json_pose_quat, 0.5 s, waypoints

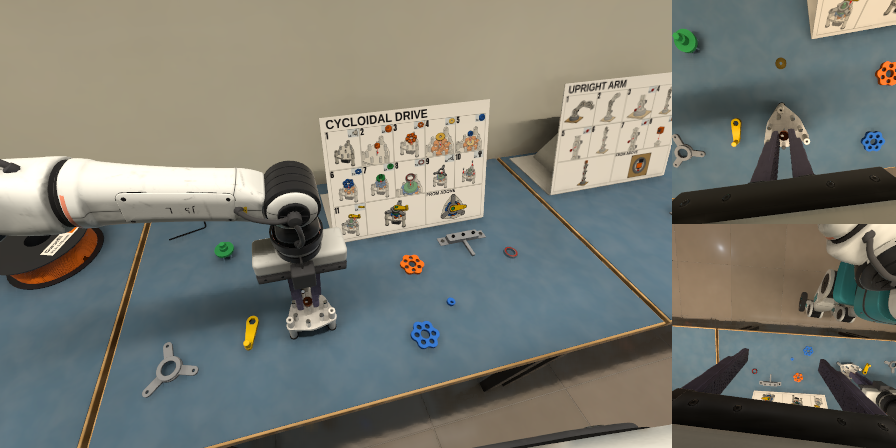R 244 -367 421, 0 0 -100, 0 100 0, 128. L 394 4 94, 0 0 -100, 6 -100 0, 17. Base. Head -9 48. Camera 148 -12 570, 66 -10 -74, -15 -99 0
{"right": {"position": [0.244, -0.367, 0.421], "rotation": [0.000, 0.000, 1.000, 0.000], "gripper": 0.128}, "left": {"position": [0.394, 0.004, 0.094], "rotation": [0.001, -0.999, -0.032, -0.002], "gripper": 0.017}, "base": [0.000, 0.000, 0.000], "head": [-0.149, 0.839]}

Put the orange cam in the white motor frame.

{"left": {"position": [0.394, 0.000, 0.086], "gripper": 0.013}, "head": [-0.151, 0.838]}
